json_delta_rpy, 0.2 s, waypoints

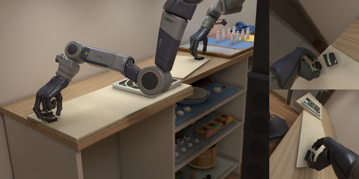R 484 -503 45, 1 1 -100, 24 97 1, 48, tips 15 16 125, 23 78 126, 6 78 125, -10 40 66, -21 39 59. L 465 488 36, 0 2 -100, -24 -97 -2, 42, tips 15 -19 125, 24 -75 126, 6 -75 126, -10 -40 66, -21 -39 59. Base. Camera -543 1140 532, 64 -69 -34, -74 -67 -4

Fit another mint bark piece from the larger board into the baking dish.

{"right": {"position": {"x": 0.4, "y": -0.9, "z": -0.5}, "rotation": {"roll": 0.1, "pitch": -0.2, "yaw": 0.3}, "thumb": {"thumb_x": -0.2, "thumb_y": -0.2, "thumb_z": 0.0}, "index": {"index_x": 0.1, "index_y": 0.8, "index_z": 0.0}, "middle": {"middle_x": 0.0, "middle_y": -0.1, "middle_z": 0.0}, "ring": {"ring_x": -0.1, "ring_y": 0.0, "ring_z": 0.1}, "little": {"little_x": -0.6, "little_y": 0.0, "little_z": 0.1}}, "left": {"position": {"x": -0.1, "y": -0.6, "z": -6.7}, "rotation": {"roll": 0.0, "pitch": -0.1, "yaw": 0.0}, "grip": 0.42, "thumb": {"thumb_x": 0.1, "thumb_y": 0.2, "thumb_z": 0.0}, "ring": {"ring_x": 0.0, "ring_y": 0.1, "ring_z": -0.6}, "little": {"little_x": 0.2, "little_y": 0.0, "little_z": 0.0}}, "base": {"forward": -0.2, "left": 0.0, "turn_left": 0.0}}
